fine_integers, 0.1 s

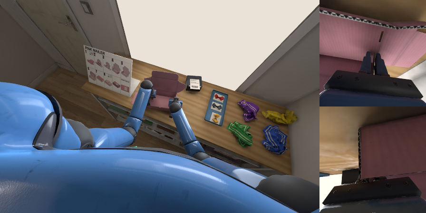R 579 8 31, 69 3 -72, -6 100 -1, 15. L 564 205 29, 25 1 -97, -6 100 0, 16. Camera 91 16 824, 45 11 -88, 24 -97 0
57875,806,3071,-797,23777,139,1519,56368,20528,2926,-829,28868,85,1573

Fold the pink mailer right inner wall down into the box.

57990,708,2523,-859,23621,270,1476,56681,21700,2595,-851,28977,38,762
